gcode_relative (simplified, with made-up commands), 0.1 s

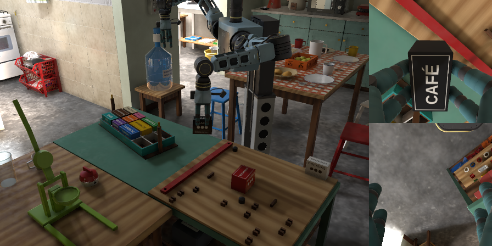R 385 -260 305, 0 0 -100, 0 100 0, 112, tips 19 -66 131, 19 66 131, -19 66 131, -19 -66 131. L 351 524 172, 3 4 -100, 22 98 4, 38, tips 19 27 130, 19 -27 131, -19 -27 130, -19 27 130. Base. Camera 634 1721 779, -15 -88 -45, -98 18 -2

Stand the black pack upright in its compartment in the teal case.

T2 G91 G1 X23.5 Y-9.6 Z8.1 A0.1 B-0.4 C-4.8 S23.6
